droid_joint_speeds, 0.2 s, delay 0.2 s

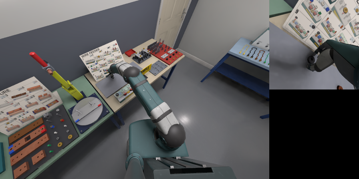R joints -32 70 58 15 0, 686 407 35, 0 -1 -100, 85 53 -1, 23, tips 15 20 124, 15 73 125, 6 43 74. Torso joints 716. Base. Head -2 57. Camera 10 171 804, 54 -1 -84, -3 -100 0

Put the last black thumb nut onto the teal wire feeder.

[0.00, 0.00, 0.00, 0.00, 0.00, 0.83, 0.002, 0.027, -0.001, 0.001, -0.026, -0.002, 0.000, 0.000, 0.000, 0.000, 0.000, 0.000, 0.00, 0.00, 0.00]
